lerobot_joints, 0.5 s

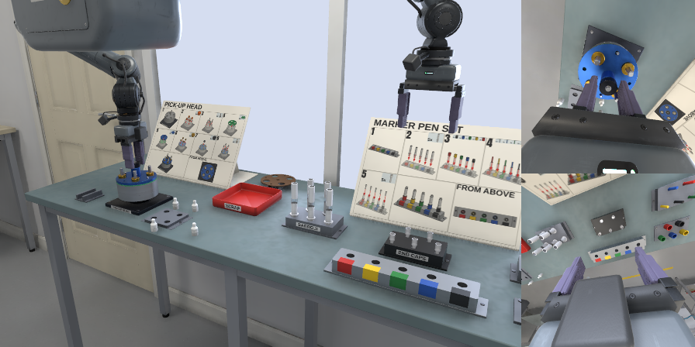R joints -44 121 17 102 -55 15 123, 434 -484 316, 0 0 -100, 0 -100 0, 94. L joints 48 72 -92 125 -60 -33 59, 249 324 137, 0 0 -100, 96 27 0, 38. Torso joints 655. Base. Camera -445 -729 496, 74 59 -32, 62 -79 -2
{"right_j1.pos": -44.4, "right_j2.pos": 120.7, "right_j3.pos": 17.5, "right_j4.pos": 101.6, "right_j5.pos": -55.5, "right_j6.pos": 15.1, "right_j7.pos": 122.9, "right_grip.pos": 100, "left_j1.pos": 48.4, "left_j2.pos": 72.3, "left_j3.pos": -92.3, "left_j4.pos": 124.9, "left_j5.pos": -59.6, "left_j6.pos": -33.0, "left_j7.pos": 59.1, "left_grip.pos": 40, "t1.pos": 655.3, "forward.pos": 0.0, "left.pos": 0.0, "turn_left.pos": 0.0}

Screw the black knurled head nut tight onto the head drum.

{"right_j1.pos": -44.4, "right_j2.pos": 120.8, "right_j3.pos": 17.5, "right_j4.pos": 101.6, "right_j5.pos": -55.5, "right_j6.pos": 15.1, "right_j7.pos": 122.9, "right_grip.pos": 100, "left_j1.pos": 45.7, "left_j2.pos": 72.5, "left_j3.pos": -89.2, "left_j4.pos": 124.8, "left_j5.pos": -60.2, "left_j6.pos": -33.0, "left_j7.pos": 118.2, "left_grip.pos": 40, "t1.pos": 655.1, "forward.pos": 0.2, "left.pos": 0.0, "turn_left.pos": 0.0}
